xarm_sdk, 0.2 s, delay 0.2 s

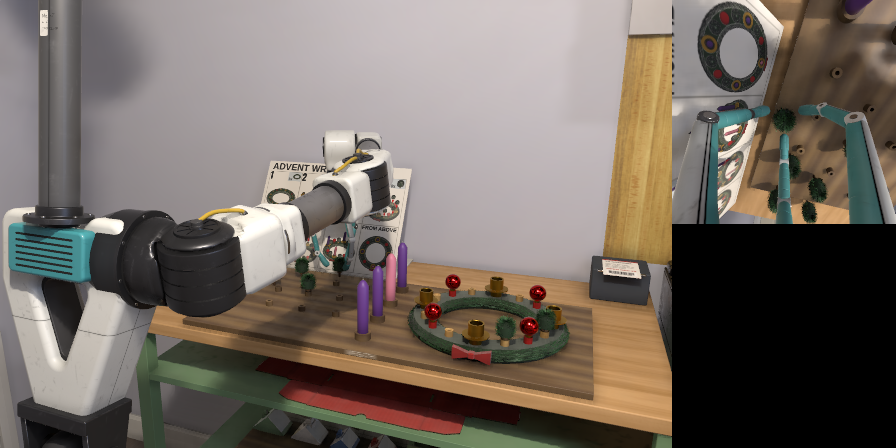R 757 -111 901, 0 0 -100, -98 19 0, 50, tips 0 -31 199, 27 16 199, -27 16 199. Base. Camera -540 -656 1371, 89 38 -25, 39 -92 -1
arm.set_servo_cartesian([756.5, -111.4, 901.0, -179.7, -0.1, -101.0])
arm.set_gripper_position(245)
arm.move_thumb(0.0, -31.4, 198.8)
arm.move_index(27.4, 16.1, 199.1)
arm.move_middle(-27.2, 16.0, 199.3)
base.move(0.0, 0.0, 0.0)

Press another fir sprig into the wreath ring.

arm.set_servo_cartesian([756.5, -111.5, 900.9, -179.7, -0.1, -101.0])
arm.set_gripper_position(179)
arm.move_thumb(0.0, -24.3, 198.4)
arm.move_index(19.6, 11.6, 198.6)
arm.move_middle(-19.2, 11.1, 198.4)
